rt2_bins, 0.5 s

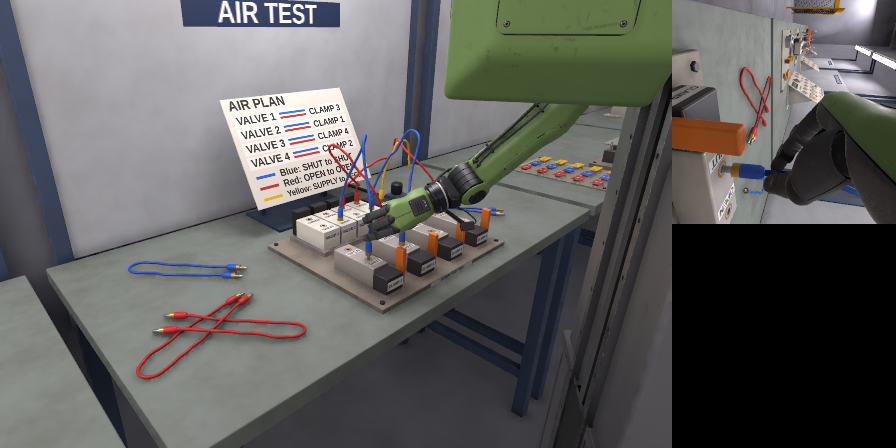R 279 -362 970, 82 -17 -54, 28 95 13, 0, tips 20 38 125, 21 57 126, 6 33 91, -11 44 113. Base. Camera 99 489 1361, 26 -88 -39, -96 -29 0

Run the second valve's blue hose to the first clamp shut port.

0 128 128 123 128 128 128 255 128 128 128 128 128 128 128 128 128 128 128 128 128 128 128
